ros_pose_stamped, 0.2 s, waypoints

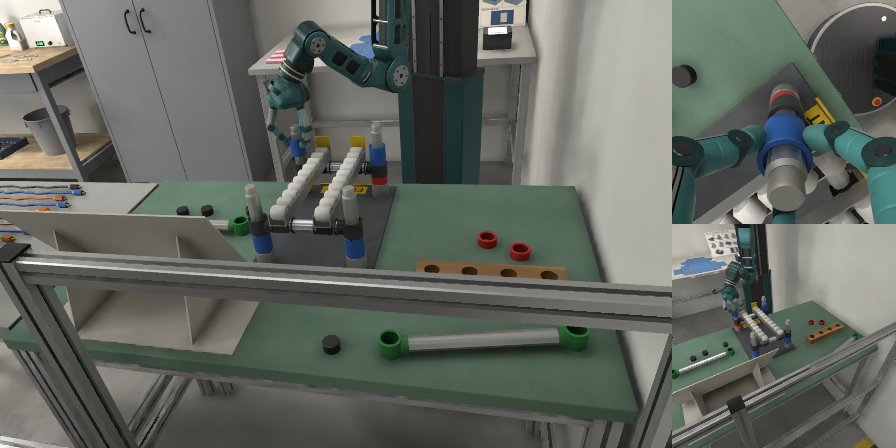R 376 -76 160, 0 0 -100, -80 60 0, 33, tips 0 -24 152, 22 13 152, -22 13 152. Base. Camera 1109 865 664, -55 -63 -54, -70 71 -11
pose: {position: {x: 0.3760, y: -0.0763, z: 0.1598}, orientation: {x: 0.449, y: -0.893, z: 0.001, w: 0.002}}
gripper: {position: 0.0331}
thumb: {thumb_x: 0.0000, thumb_y: -0.0239, thumb_z: 0.1523}
index: {index_x: 0.0217, index_y: 0.0125, index_z: 0.1522}
middle: {middle_x: -0.0222, middle_y: 0.0128, middle_z: 0.1521}
base: {forward: 0.0000, left: 0.0000, turn_left: 0.000}

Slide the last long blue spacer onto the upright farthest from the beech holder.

pose: {position: {x: 0.3760, y: -0.0762, z: 0.1380}, orientation: {x: 0.453, y: -0.891, z: 0.003, w: 0.001}}
gripper: {position: 0.0184}
thumb: {thumb_x: 0.0000, thumb_y: -0.0110, thumb_z: 0.1469}
index: {index_x: 0.0047, index_y: 0.0031, index_z: 0.1439}
middle: {middle_x: -0.0063, middle_y: 0.0034, middle_z: 0.1445}
base: {forward: 0.0003, left: 0.0000, turn_left: 0.000}
